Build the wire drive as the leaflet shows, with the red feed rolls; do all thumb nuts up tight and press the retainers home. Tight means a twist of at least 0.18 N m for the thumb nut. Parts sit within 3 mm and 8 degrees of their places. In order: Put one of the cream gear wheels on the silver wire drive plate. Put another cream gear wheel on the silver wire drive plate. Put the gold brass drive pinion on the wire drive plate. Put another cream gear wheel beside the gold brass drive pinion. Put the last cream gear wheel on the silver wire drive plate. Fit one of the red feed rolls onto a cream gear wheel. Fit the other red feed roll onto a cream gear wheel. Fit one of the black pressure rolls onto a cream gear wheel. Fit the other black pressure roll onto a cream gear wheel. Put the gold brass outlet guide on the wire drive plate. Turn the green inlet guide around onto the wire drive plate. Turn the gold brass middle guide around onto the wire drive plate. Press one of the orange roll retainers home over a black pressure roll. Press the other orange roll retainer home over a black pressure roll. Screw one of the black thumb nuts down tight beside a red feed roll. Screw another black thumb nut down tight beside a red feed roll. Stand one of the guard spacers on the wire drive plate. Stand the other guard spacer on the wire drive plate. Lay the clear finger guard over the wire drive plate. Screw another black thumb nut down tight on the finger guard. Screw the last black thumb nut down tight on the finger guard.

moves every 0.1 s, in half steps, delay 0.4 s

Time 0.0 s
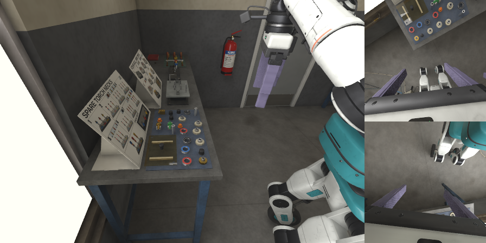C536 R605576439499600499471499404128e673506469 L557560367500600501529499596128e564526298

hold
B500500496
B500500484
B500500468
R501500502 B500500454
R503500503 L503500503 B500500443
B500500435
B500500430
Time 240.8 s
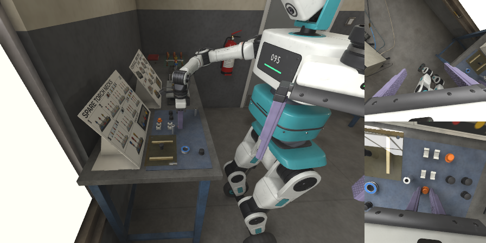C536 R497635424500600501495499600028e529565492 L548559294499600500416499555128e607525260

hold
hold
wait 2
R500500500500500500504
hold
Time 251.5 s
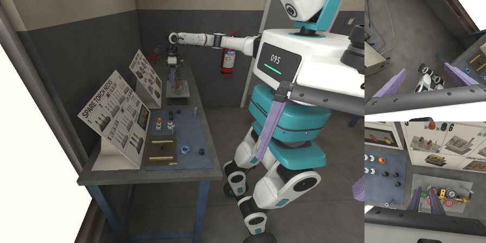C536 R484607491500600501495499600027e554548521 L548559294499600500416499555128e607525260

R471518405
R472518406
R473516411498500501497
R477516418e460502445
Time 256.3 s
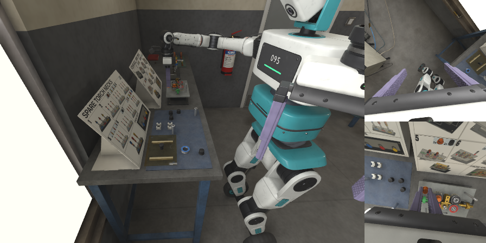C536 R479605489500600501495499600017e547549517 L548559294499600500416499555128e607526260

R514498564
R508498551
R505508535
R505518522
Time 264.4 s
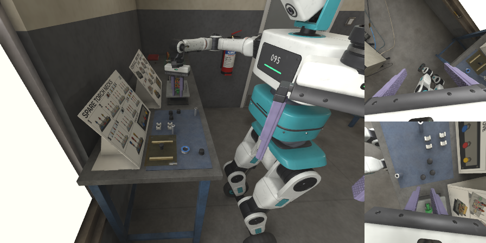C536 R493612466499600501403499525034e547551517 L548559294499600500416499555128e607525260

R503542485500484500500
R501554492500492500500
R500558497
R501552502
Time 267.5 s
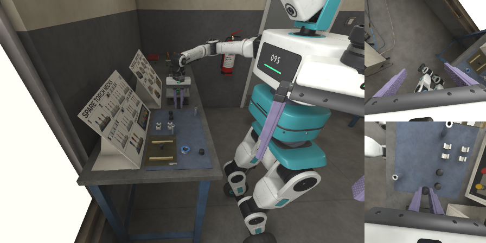C536 R494625459498600500400498495022e545556514 L548559294499600500416499555128e607525260

R496468596
R499480599
R501488602
R505494604
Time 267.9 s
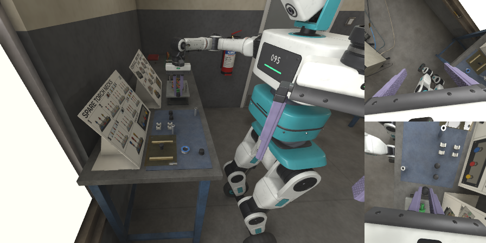C536 R493609468498600500400498495022e548550517 L548559294499600500416499555128e607525260

R508496605500498500500
R509496599500494500500
R506498577503482500500
R506500552503470500500
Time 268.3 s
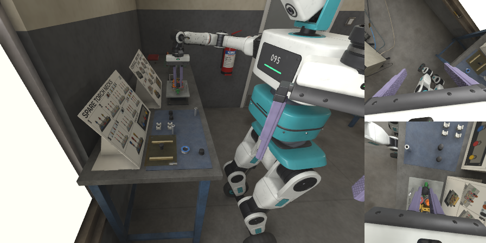C536 R493604490499600500400499495022e558547524 L548559294499600500416499555128e607525260

R504502530502466499500
R501500517500464500500
R499500511500464500500
R500498510501464502500
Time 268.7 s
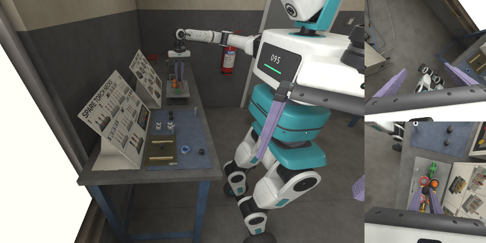C536 R495604509499600500401499485022e566546528 L548559294499600500416499555128e607525260

R500498510501464502500
R500500510500464500500
R500500510500464500500
R500500510502464499500
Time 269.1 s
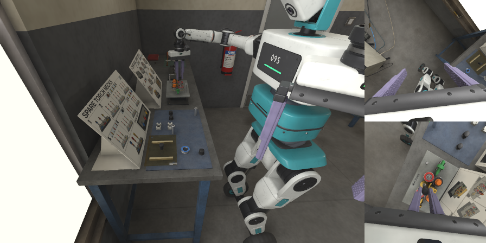C536 R495604513499600499409499459022e568545528 L548559294499600500416499555128e607525260

R502500512502466499500
R502500512500466500500
R503500513500464500500
R503500513500464500500
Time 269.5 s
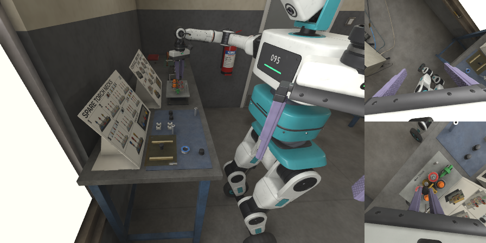C536 R495604515499600499424498435022e568545528 L548559294499600500416499555128e607525260

R502500512500464500500
R502500512500464500500
R502500512500468500500
R500500510500472500500
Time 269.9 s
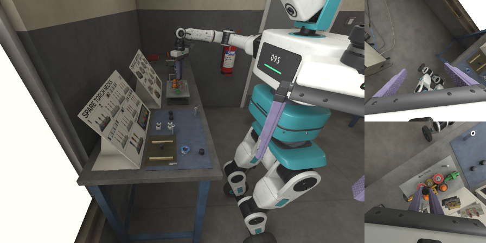C536 R495604518499600499444499417022e569545529 L548559294499600500416499555128e607525260

R501500507500478500500
R501502504500482500500
R500512503500488500500
R500520503500492500500
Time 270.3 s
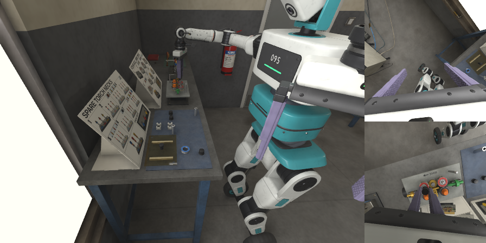C536 R496604520499600499466499406022e570545529 L548559294499600500416499555128e607525260

R500522500
R502518499
hold
hold
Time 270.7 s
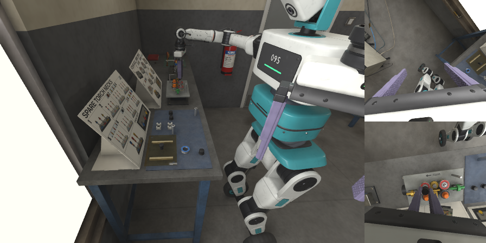C536 R496605521500600499478499402022e570545529 L548559294499600500416499555128e607525260

hold
R498500501
hold
hold
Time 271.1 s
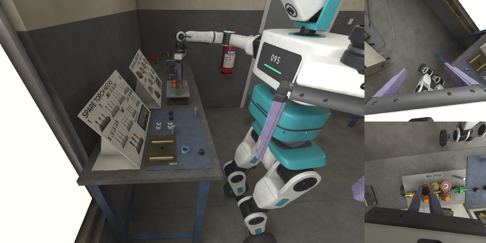C536 R496608521500600499479499402022e570545529 L548559294499600500416499555128e607525260

R500502500
R500504500
R501504502
R501504502
R500504500
R500504500
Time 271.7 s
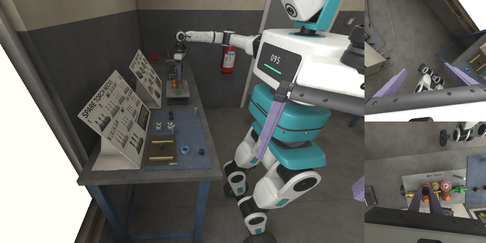C536 R496609521499600499479499402022e570546529 L548559294499600500416499555128e607525260

R500504500
hold
hold
hold
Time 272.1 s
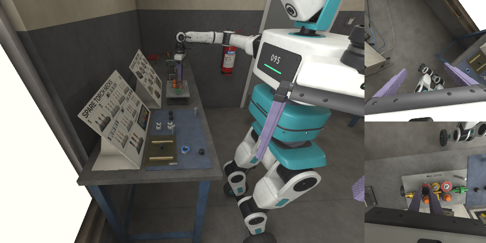C536 R496610521500600499479499402022e570546529 L548559294499600500416499555128e607525260

R500502500
R500504500
R500506500
hold
R500508500
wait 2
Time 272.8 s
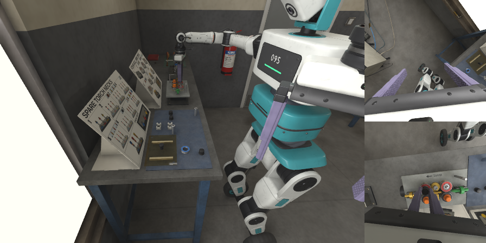C536 R496610521499600499479499402022e570546529 L548559294499600500416499555128e607525260

R501508502500516500500
R501508502500534500500
R500508500500554500500
R500508500500572500500e498494501
R500508500500588500500
R501508502499598498500
R501508502499604498500
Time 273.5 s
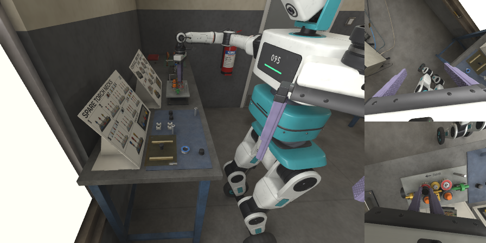C536 R496610521499600499467499405022e571546529 L548559293499600500416499555128e607525260

R500506500500606500500
R500506500500604500500
R501506502500604500500
R500506500500606500500
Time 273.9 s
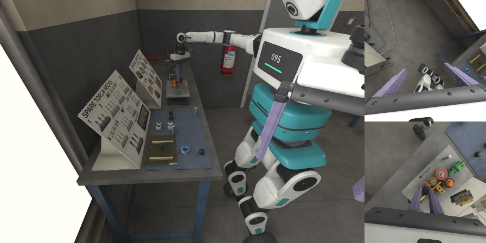C536 R496610521499600499418499442022e570545529 L548559293499600500416499555128e607525259

R500506500500606500500
R500506500500604500500
R500506500500604500500
R500506500500604500500
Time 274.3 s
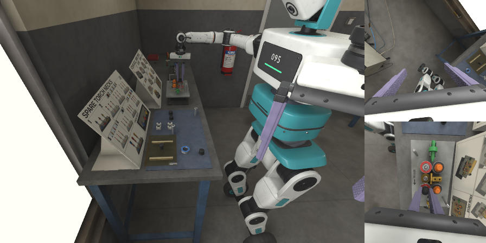C536 R496610521499600501401498516022e571545529 L548559294499600500416499555128e607525259

R498506501500604500500
R498506501500606500500
R500504503500606500500
R498504501500604500500
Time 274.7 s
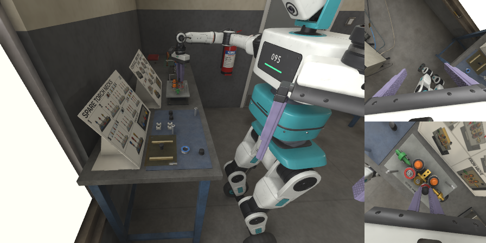C536 R496610521499600501441499581022e571545529 L548559294499600500416499555128e607525259

R498504501500604500500
R500504503500606500500e501494502 Le501500502
R500504503500606500500e501492502
R500504503500604500500
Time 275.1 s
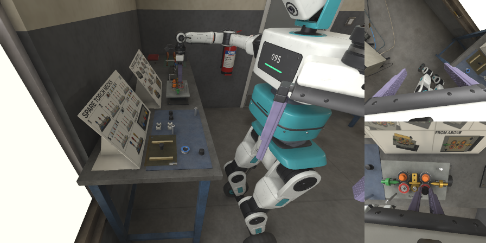C536 R496610521500600501515499599022e570546529 L548559293499600500416499555128e607525259

R500504503500604500500
R500504503500606500500
R500504503502606499500
R500504503502606499500
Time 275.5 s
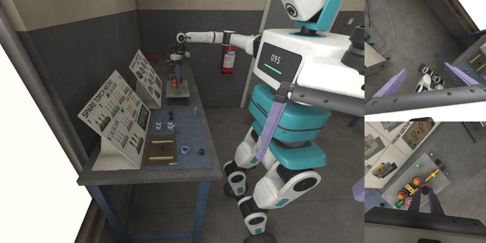C536 R496610521501600500580499559022e570545529 L548559293499600500416499555128e607525260

R500504503500602500500
R500504503500590500500
R501504502500576500500
R501504502500558500500
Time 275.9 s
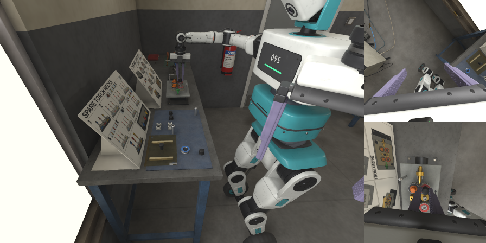C536 R496610521501600499599499486022e570545529 L548559294499600500416499555128e607525260

R501504502502540499500
R501504502502520499500
hold
R501504502500502500500
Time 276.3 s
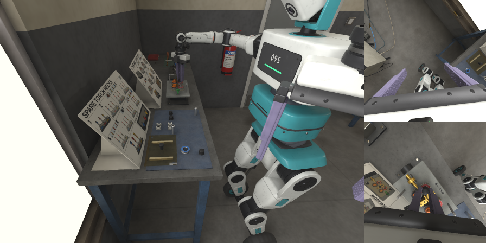C536 R496610521500600499569499428022e571545529 L548559294499600500416499555128e607525260

hold
hold
R501500502
R501500502500500500515
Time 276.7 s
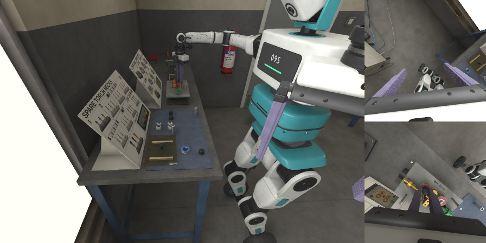C536 R496610521500600499555499416022e571545529 L548559294499600500416499555128e607525260

R501498502500500500506
hold
hold
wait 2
R500500500500498500500
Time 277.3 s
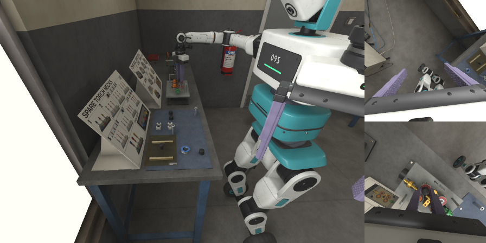C536 R496610521500600499554499416035e571545529 L548559294499600500416499555128e607525260

R500500500500484500500
R500500500500468500500
R502502499500448500500
R499502498500428500500
R500500500500412500500
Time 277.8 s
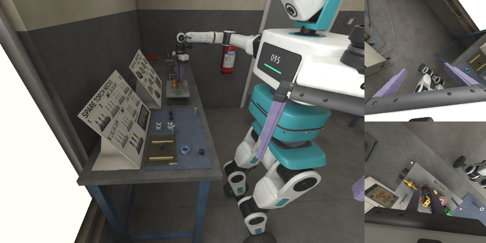C536 R496610522500600499556499417028e571545529 L548559294499600500416499555128e607525260

R500498500500402500500
R500500500500398500500
R500500500500396500500
R498500501500396500500
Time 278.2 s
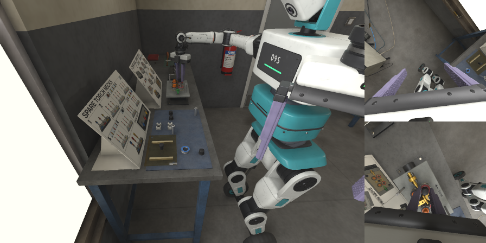C536 R496610521501600499587499450028e571545529 L548559294499600500416499555128e607525260

R498500501501398502500
R499500498501398502500
R500500500500396500500
R500500500500396500500e498494501
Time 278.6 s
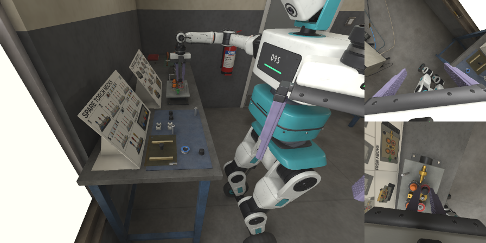C536 R496610521502600500597499524028e571546529 L548559294499600500416499555128e607525260

R500502500500396500500e500494500
R500500500500396500500e498496501
R500502500500398500500
R500498500500398500500
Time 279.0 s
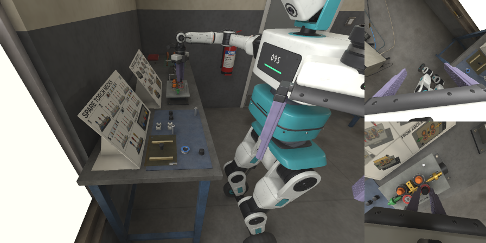C536 R496610521501600501552499585028e570546529 L548559294499600500416499555128e607525260

R503500500500396500500
R500500500500396500500
R498500501500396500500
R498500501500396500500
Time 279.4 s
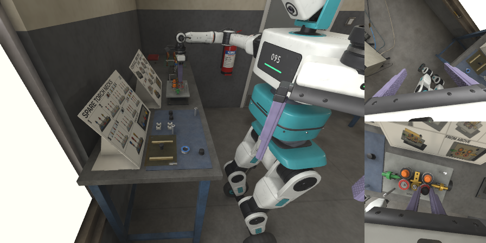C536 R496610521500600501477499597028e570545529 L548559294499600500416499555128e607525260

R500500500500398500500
R500500500500398500500
R500500500500396500500
R500500500500396500500
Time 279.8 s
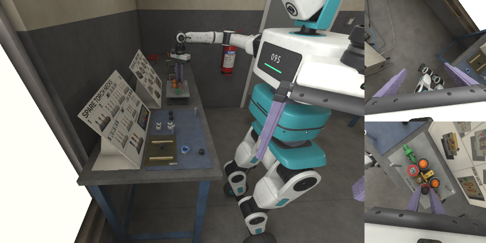C536 R496610521499600501415499553028e571545529 L548559294499600500416499555128e607525260

R500500500500396500500
R500500500502396499500
R502500499502400499500
R500500497500412500500
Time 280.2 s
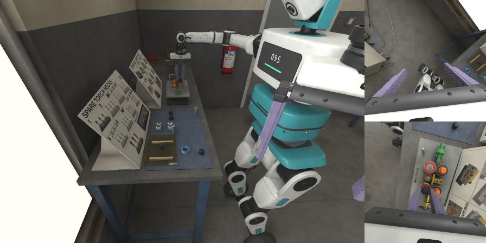C536 R496610521498600500402498478028e571545529 L548559294499600500416499555128e607525260

R500500500500426500500
R500500500500444500500
R500500500500462500500
R500500500500482500500
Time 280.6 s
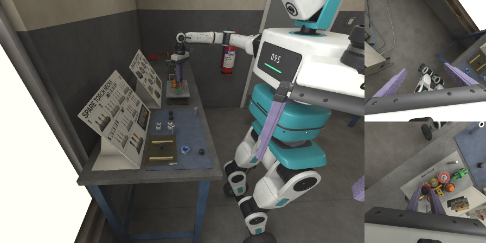C536 R496610521499600499444499417028e570545529 L548559294499600500416499555128e607525260

R500500500500494500500
hold
R500500500500500500495
hold
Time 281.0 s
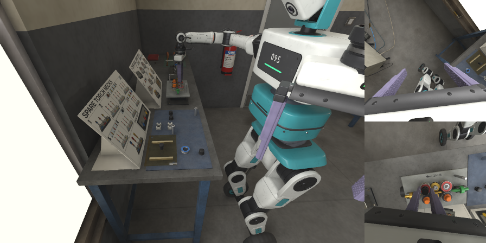C536 R496610521499600499478499402028e571545529 L548559294499600500416499555128e607525260

hold
R500500500500502500495
hold
R500500500500500500495
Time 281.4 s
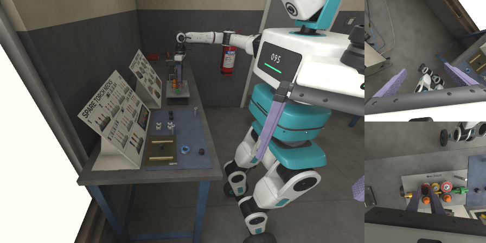C536 R496610521499600499480499402027e571545529 L548559294499600500416499555128e607525260

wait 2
R500500500500516500500
R498502501500534500500
R498502501500554500500
R501502502500572500500
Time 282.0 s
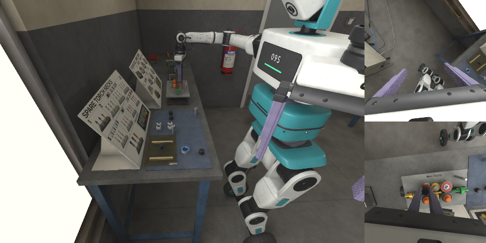C536 R496610521499600499479499402022e571545529 L548559294499600500416499555128e607525260

R501502502500588500500
R501502502500598500500
R501502502500602500500
R501502502500602500500
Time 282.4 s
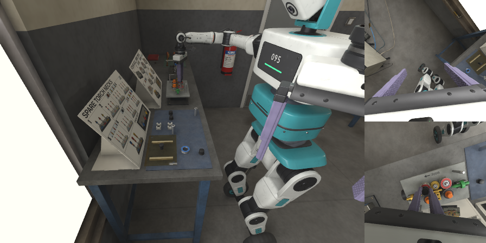C536 R496610521499600499456499410022e570546529 L548559294499600500416499555128e607525260

R500502503500604500500
R500502503500604500500
R501502502500604500500
R501502502500604500500
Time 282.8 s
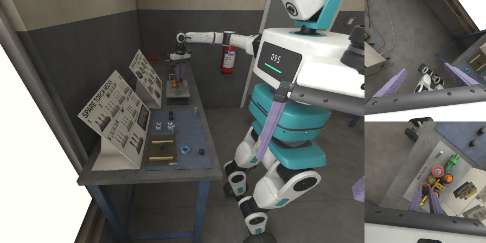C536 R496610521499600500408499460022e571546529 L548559294499600500416499555128e607525260

R501502502500604500500
R501502502500604500500
R501502502500602500500
R501502502500602500500
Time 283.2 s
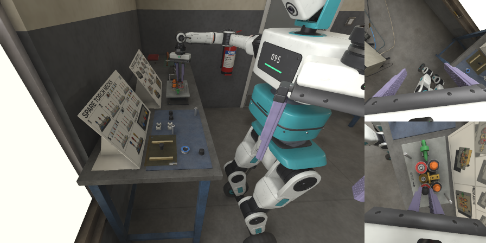C536 R496610521499600501407499536022e571546529 L548559294499600500416499555128e607525260

R501502502500604500500
R501502502500604500500
R501502502499604498500
R501502502499604498500
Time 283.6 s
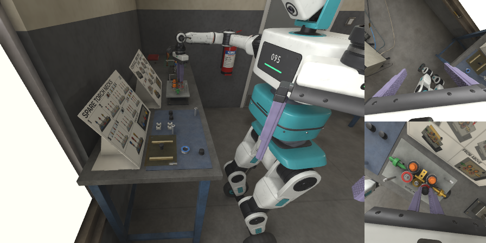C536 R496610521499600501459499591022e571546529 L548559294499600500416499555128e607525260

R501502502500604500500
R500502500502604499500e498494501
R500502500502604499500
R500502500500602500500
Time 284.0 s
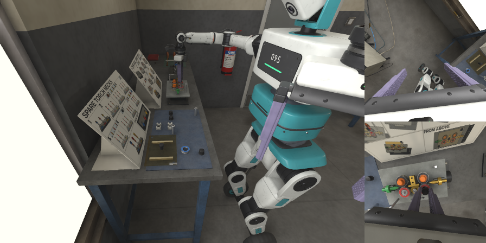C536 R496610521500600501535499594022e571546529 L548559294499600500416499555128e607525260

R500502500500602500500
R500500500500604500500
R498500501500604500500
R498500501500602500500
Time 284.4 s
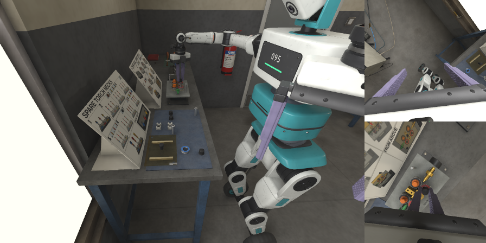C536 R496610521501600500591499542022e571546529 L548559294499600500416499555128e607525260

R498500501500590500500
R498500501500574500500
R498500501500554500500
R498500501500538500500
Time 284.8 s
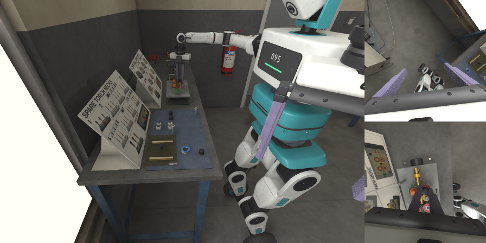C536 R496610521501600499594499466022e570546529 L548559294499600500416499555128e607525260

R498500501500520500500
hold
hold
hold
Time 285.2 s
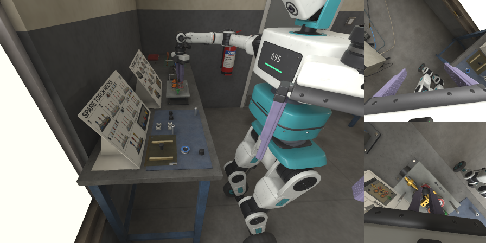C536 R496611521501600499562499421022e570546529 L548559294499600500416499555128e607525259

R498500501500500500514
R498500501500500500506
hold
hold
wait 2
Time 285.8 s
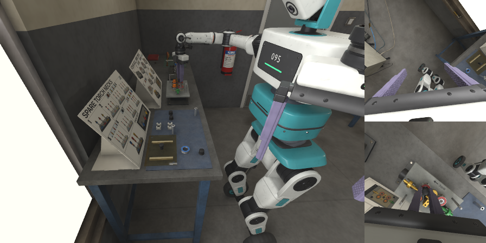C536 R496611521501600499554499416022e570546529 L548559294499600500416499555128e607525260

R500500500500496500500
R502500499500484500500
R502500499500468500500
R500500500500446500500
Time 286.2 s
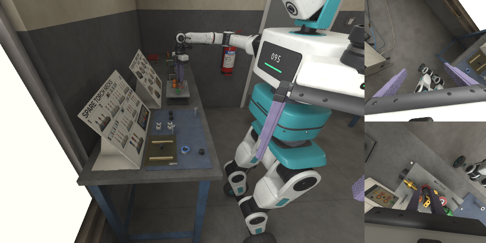C536 R496611522501600499554499416028e570546529 L548559294499600500416499555128e607525260

R499500498500428500500
R499500498500412500500
R500500500500402500500
R500500500500398500500
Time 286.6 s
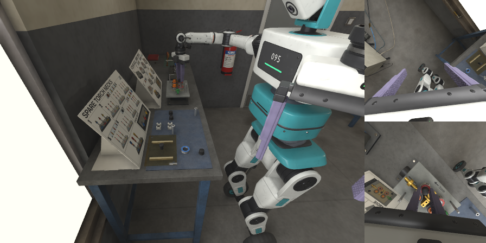C536 R496611521501600499568499427028e570546529 L548559294499600500416499555128e607525260

R500500500500396500500
R500500500500396500500
R500500500500396500500
R500500500500396500500
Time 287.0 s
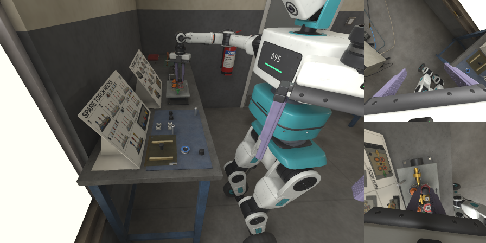C536 R495611521501600500599499485028e570546529 L548559294499600500416499555128e607525260

R500500500500398500500
R500500500500398500500
R501500502500396500500
R501500502500396500500
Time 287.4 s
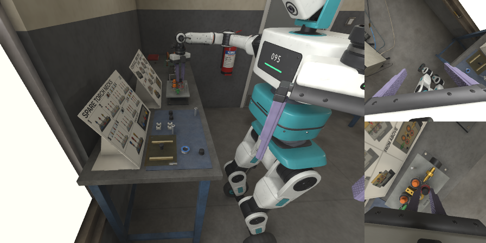C536 R495611521501600501580499559028e570546529 L548559294499600500416499555128e607525260

R500500500500396500500e501494502
R500500500500396500500e498492501
R500500500500398500500
R500500500500398500500
